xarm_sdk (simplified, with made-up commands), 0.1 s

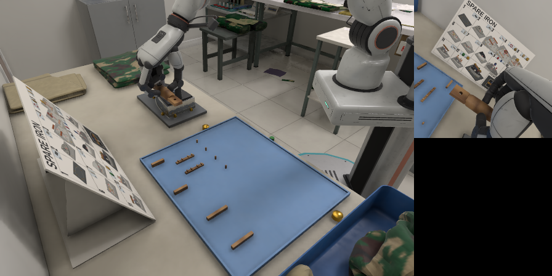R 731 242 156, 1 0 -100, 76 65 1, 12, tips 25 43 154, 25 89 156, 9 64 89, -14 61 79, -31 59 72. Base. Camera 537 955 551, 7 -79 -61, -100 -8 -2
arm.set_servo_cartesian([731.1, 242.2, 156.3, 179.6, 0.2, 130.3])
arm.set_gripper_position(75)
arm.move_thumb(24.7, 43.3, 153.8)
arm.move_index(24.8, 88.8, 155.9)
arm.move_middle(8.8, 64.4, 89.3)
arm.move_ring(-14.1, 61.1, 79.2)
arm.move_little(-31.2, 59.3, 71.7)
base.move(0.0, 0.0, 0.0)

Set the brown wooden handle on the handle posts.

arm.set_servo_cartesian([738.5, 194.3, 165.6, 180.1, 0.2, 130.2])
arm.set_gripper_position(0)
arm.move_thumb(25.0, 49.8, 151.5)
arm.move_index(26.4, 81.5, 152.7)
arm.move_middle(8.9, 64.5, 89.3)
arm.move_ring(-14.3, 61.5, 78.9)
arm.move_little(-30.6, 59.3, 71.7)
base.move(0.1, 0.1, 0.0)
